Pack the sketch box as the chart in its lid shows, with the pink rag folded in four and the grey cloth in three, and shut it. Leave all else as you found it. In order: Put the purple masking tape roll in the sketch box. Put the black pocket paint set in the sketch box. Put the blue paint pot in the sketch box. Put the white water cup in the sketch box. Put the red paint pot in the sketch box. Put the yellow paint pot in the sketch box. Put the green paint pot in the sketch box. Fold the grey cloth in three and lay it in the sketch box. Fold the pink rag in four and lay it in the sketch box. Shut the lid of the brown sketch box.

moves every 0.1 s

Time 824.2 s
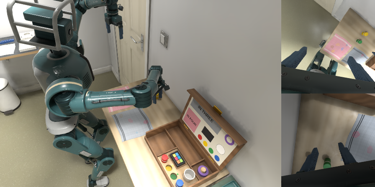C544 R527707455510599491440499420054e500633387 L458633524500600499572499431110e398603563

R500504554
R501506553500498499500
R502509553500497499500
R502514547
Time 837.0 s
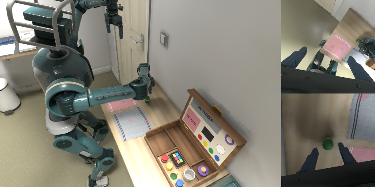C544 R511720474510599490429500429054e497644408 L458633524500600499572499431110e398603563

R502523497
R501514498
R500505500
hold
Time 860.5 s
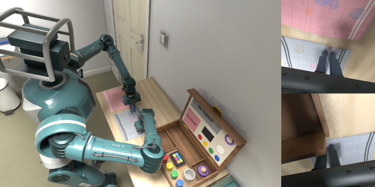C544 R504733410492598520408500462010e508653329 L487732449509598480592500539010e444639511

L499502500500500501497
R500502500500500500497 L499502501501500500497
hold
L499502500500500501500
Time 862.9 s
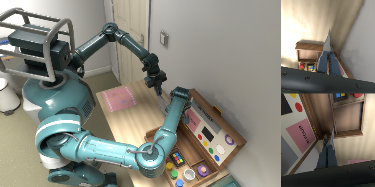C544 R547680396508596528412520458002e507630315 L527679434526596489589480542006e458613493

R533501456 L535501455
R531501454500500498500 L533502453
R530500453e492501480 L530502452
R530500454e492500483 L528501453500500498500
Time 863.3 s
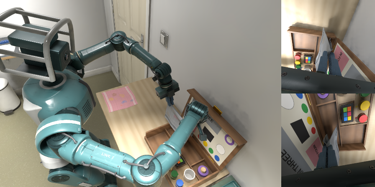C544 R561680376510595528412522458002e504632306 L541679414527596490588479542006e471616473

R524499463500501499500 L522501462
R516500473 L517501473
R508500486 L509502487
L503501496
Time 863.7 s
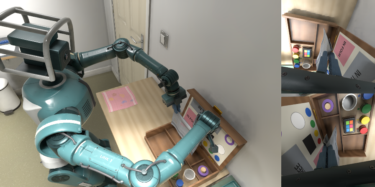C544 R567680366511595528412522459002e502633302 L547679404529595490588478542006e476619460

hold
hold
hold
hold
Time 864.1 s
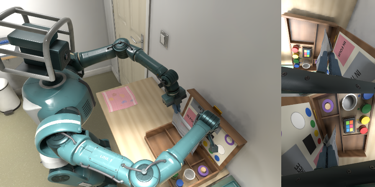C544 R567680366511595528412522459002e502633303 L547679404529595489588478542006e476619460

L500500500
hold
hold
hold
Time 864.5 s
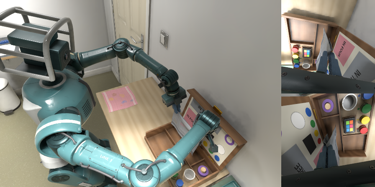C544 R567680366511595528412522459002e502633303 L547679404529595489588478542006e476619460

hold
hold
hold
hold
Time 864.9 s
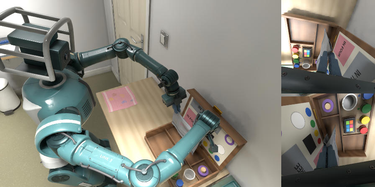C544 R567680366511595528412522459002e502633303 L547679404529595489588478542006e476619460

hold
hold
R499511500 L500512501
R498522499 L500526502501499500500
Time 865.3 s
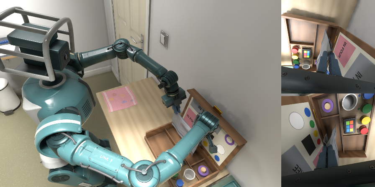C544 R566683366511595528412522459002e502633302 L547682404529595490588478542006e476620460

R496533498 L498536500
R495536497501500499500 L495538497
R492534496501500498500 L492535496500500498500
R492528497501500497500 L492529497501500497500
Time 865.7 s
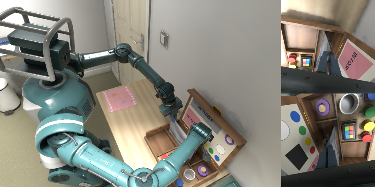C544 R564697365513595529412524459002e501639299 L545698403531595491587476542006e477626460

R499523501502500496500 L500523501502500496500
R509520504502499495500 L509520504502501495500
R515518506502500495500 L514519507503500495500
R516517508503500495500 L515519508503500495500
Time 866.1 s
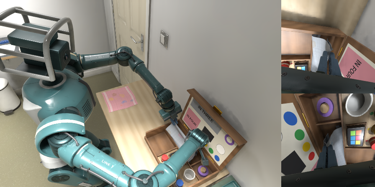C544 R568706367519593532414531459002e501644299 L548707405537593494586469541006e478630459

R515518507503500494500 L515518506502500494500
R514518506503500494500 L516517506502500494500
R514518506502500494500 L515517507503500495500
R513517507502500495500 L514517507503500495500
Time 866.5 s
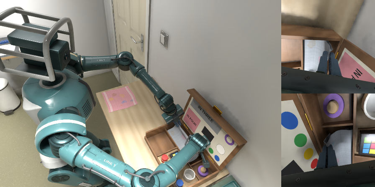C544 R574714370526590536417540460002e502648303 L555714408544590498583461540006e479636456

R508517504501500498500 L507516503501500498500
R501515499499500502500 L500515501499500502500
R492512496497500506500 L492512497497500506500
R486510493496500508500 L487511495496500508500
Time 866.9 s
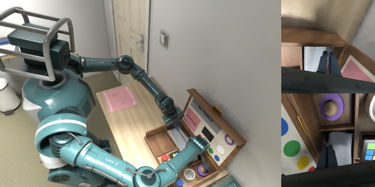C544 R573720370522592534415535460002e503651306 L554720408540592496585465540006e479641454

R486511493496500509500 L486511494496500509500
R487512494496500509500 L487511493496500509500
R489514495496500508500 L489513494496500508500
R490514495496500507500e504499507 L490514495496500507500
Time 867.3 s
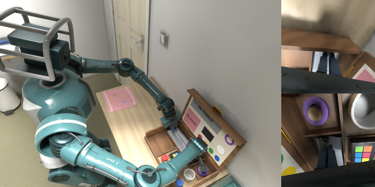C544 R567725367511595528412522458002e503652307 L549725405529595490588478542006e478645454

R491513496496500507500e503502508 L490514496497500507500
R492511496497500506500e503503507 L492512497497500506500
R495507497498500504500e501502504 L496507498498500504500
L498503499
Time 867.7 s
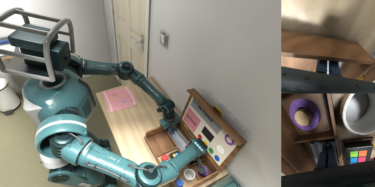C544 R565729366503597525411514457002e504653310 L546729404521597487589486543006e478650453

hold
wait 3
R500501500
hold
hold
